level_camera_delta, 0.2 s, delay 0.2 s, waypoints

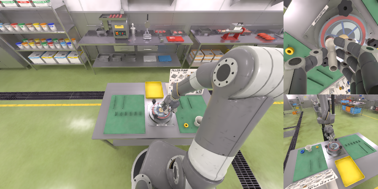R 226 726 396, -4 100 5, -66 -6 75, 17, tips 0 -19 175, 30 15 176, 0 21 178, -30 14 176. Base. Camera 910, 0 80 60, 100 0 0

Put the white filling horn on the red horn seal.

R500504500500500500486t500504499i500500500m500492497r500501500 B500500500
